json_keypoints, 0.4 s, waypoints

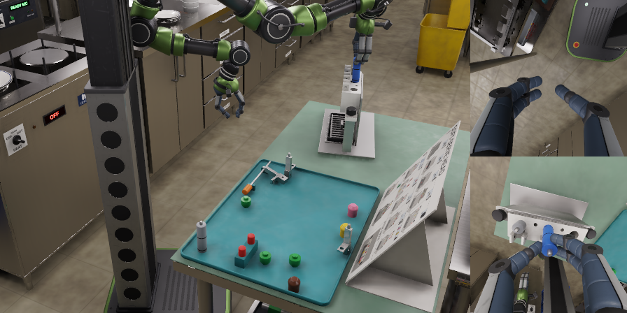R 656 88 1173, -5 -3 -100, 9 -100 2, 13, tips 0 -17 144, 12 11 145, -12 16 146. L 250 228 910, 19 1 -98, -98 -4 -19, 20, tips 0 19 145, 12 -18 147, -12 -18 147. Base. Camera 260 -1524 1772, 0 86 -51, 100 0 0
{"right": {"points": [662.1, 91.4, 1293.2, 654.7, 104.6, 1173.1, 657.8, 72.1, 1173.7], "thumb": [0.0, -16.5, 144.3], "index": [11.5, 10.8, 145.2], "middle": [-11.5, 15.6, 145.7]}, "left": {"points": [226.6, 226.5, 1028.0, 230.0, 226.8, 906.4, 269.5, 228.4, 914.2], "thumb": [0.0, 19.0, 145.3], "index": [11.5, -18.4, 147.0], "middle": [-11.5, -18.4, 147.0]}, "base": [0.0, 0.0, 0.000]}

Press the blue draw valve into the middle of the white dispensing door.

{"right": {"points": [659.9, 90.1, 1292.5, 652.9, 97.0, 1172.5, 654.8, 77.0, 1172.9], "thumb": [0.0, 2.1, 136.4], "index": [11.5, -2.1, 139.2], "middle": [-11.5, -0.4, 139.7]}, "left": {"points": [226.0, 226.0, 1028.3, 229.2, 226.4, 906.7, 269.2, 228.0, 914.6], "thumb": [0.0, 19.2, 145.3], "index": [11.5, -18.3, 147.0], "middle": [-11.5, -18.3, 147.0]}, "base": [-0.3, -0.3, -0.001]}
